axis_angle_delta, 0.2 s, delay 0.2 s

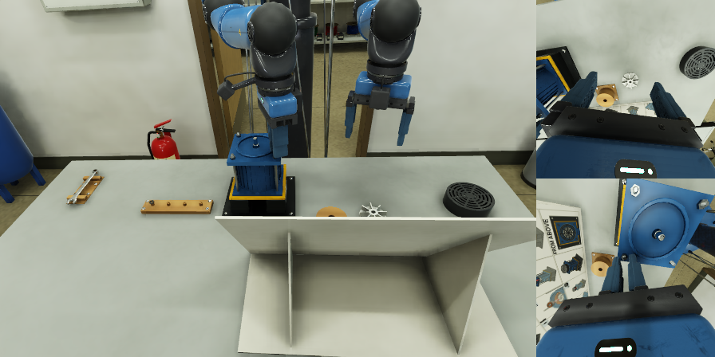R 509 -29 173, 0 0 -100, -95 -31 0, 15. L 460 171 169, 0 0 -100, 34 94 0, 94. Camera 1042 -4 525, -78 -7 -63, -5 100 -6

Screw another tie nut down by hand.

right position: -0.2 -0.1 -0.1; rotation: 0.00 0.00 1.00 17.5
left position: 0.0 0.0 0.0
